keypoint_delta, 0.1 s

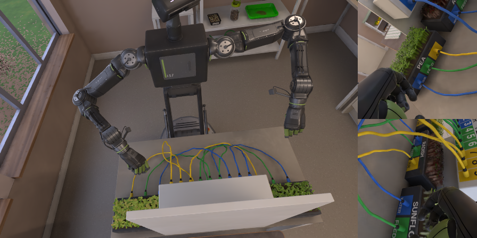R -279 898 306, -12 88 -46, 96 -2 -28, 13, tips 17 27 107, 17 66 108, 6 44 74, -10 40 66, -21 40 59. L 421 843 457, 18 98 -6, 36 0 93, 12, tips 17 -28 107, 17 -67 108, 6 -43 74, -10 -40 66, -21 -39 59. Base. Camera 1035, -8 83 55, 100 10 0

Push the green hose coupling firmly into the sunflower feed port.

R493484512493507522489506512t500500500i500500500m500500500l500499501 L500500501498499495501499504t500500500i500500500m500500500r500500500l501500500 B500500500
